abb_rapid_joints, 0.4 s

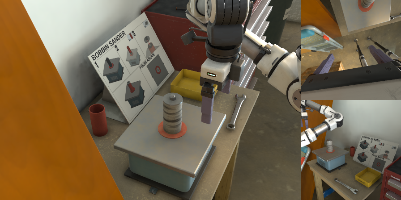R joints 16 107 -49 123 -51 111 -58, 424 228 402, 0 0 -100, 0 -100 0, 110. Torso joints 605. Base. Camera 250 822 877, 40 -69 -61, -88 -48 -3
MoveAbsJ [15.5,107.0,-49.1,123.1,-50.9,111.4,-58.4], vmax, fine, tool0;
g_MoveTo 110.0;
Set_torso [605.0];
Set_base [0.0,0.0,0.0];

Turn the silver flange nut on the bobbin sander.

MoveAbsJ [17.3,108.2,-49.6,123.3,-50.4,110.0,-58.0], vmax, fine, tool0;
Set_base [0.2,-0.1,0.0];
